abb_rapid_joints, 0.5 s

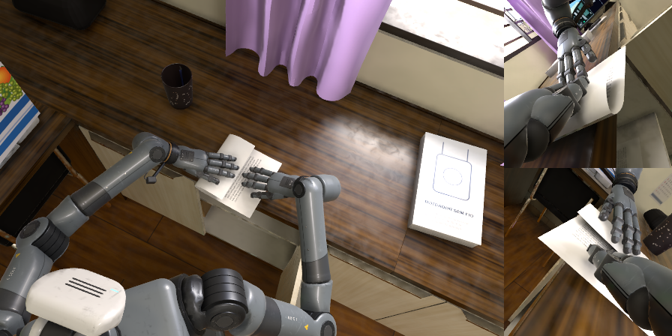R joints -31 40 40 121 89 -83 -55, 339 -472 737, 11 4 -99, 70 70 11, 30, tips 58 103 74, 33 143 96, 6 155 99, -22 144 97. L joints 66 0 -58 63 97 -56 -58, 473 -293 739, -5 -30 -95, 37 88 -30, 28, tips 58 -103 74, 33 -143 96, 6 -153 101, -22 -144 97. Torso joints 491. Camera -48 -201 1883, 39 -19 -90, -33 -94 5
T_ROB_R: MoveAbsJ [-31.1,40.2,40.3,121.5,89.4,-83.1,-54.7], vmax, fine, tool0;
T_ROB_R: g_MoveTo 29.7;
T_ROB_R: Set_thumb [58.1,103.1,73.9];
T_ROB_R: Set_index [33.4,143.2,96.2];
T_ROB_R: Set_middle [5.6,155.2,98.9];
T_ROB_R: Set_ring [-21.9,144.3,96.9];
T_ROB_L: MoveAbsJ [65.9,-0.4,-57.8,62.9,96.6,-55.9,-57.9], vmax, fine, tool0;
T_ROB_L: g_MoveTo 28.4;
T_ROB_L: Set_thumb [58.1,-103.1,74.2];
T_ROB_L: Set_index [33.4,-143.1,96.2];
T_ROB_L: Set_middle [5.6,-153.1,101.5];
T_ROB_L: Set_ring [-21.9,-144.3,97.1];
Set_torso [491.3];

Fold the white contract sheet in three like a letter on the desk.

T_ROB_R: MoveAbsJ [-31.1,40.9,39.5,121.5,88.4,-83.1,-54.0], vmax, fine, tool0;
T_ROB_R: g_MoveTo 25.5;
T_ROB_R: Set_thumb [57.7,102.8,74.0];
T_ROB_R: Set_index [33.2,142.9,96.6];
T_ROB_R: Set_middle [5.6,147.4,107.2];
T_ROB_R: Set_ring [-21.8,144.1,96.6];
T_ROB_L: MoveAbsJ [64.2,0.1,-52.9,62.7,100.4,-57.1,-62.8], vmax, fine, tool0;
T_ROB_L: g_MoveTo 27.9;
T_ROB_L: Set_thumb [58.2,-103.0,73.5];
T_ROB_L: Set_index [33.5,-143.0,96.2];
T_ROB_L: Set_middle [5.6,-153.0,101.6];
T_ROB_L: Set_ring [-21.9,-144.4,96.3];
